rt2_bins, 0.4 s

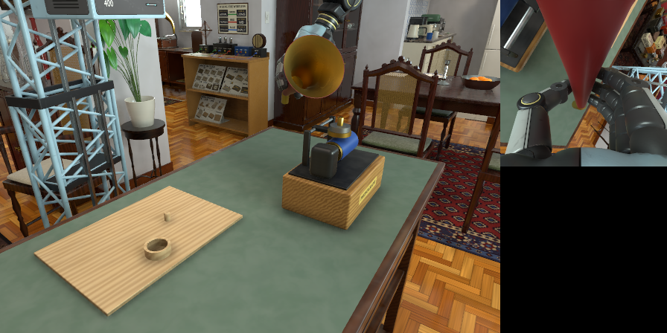R 675 50 260, -40 -38 -84, -85 -19 49, 25, tips 0 -29 175, 30 20 178, 0 20 178, -30 18 178. Base. Camera 863 -894 446, -28 86 -41, 95 31 -1

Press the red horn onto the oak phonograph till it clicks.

0 178 86 157 94 116 166 237 128 128 128 128 128 128 128 128 128 128 128 128 128 128 128
